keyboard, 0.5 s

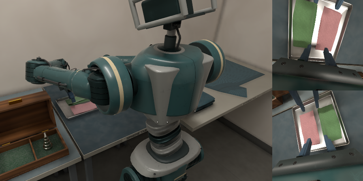R -225 650 1062, -40 84 -36, -53 11 84, 43. L -334 654 987, 21 98 0, 53 -11 -84, 43. Base. Camera 718, 2 51 86, 100 -5 0

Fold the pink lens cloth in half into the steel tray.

R> d5 r23 s8 i2 j1 L> d3 r25 s7 i2 j1
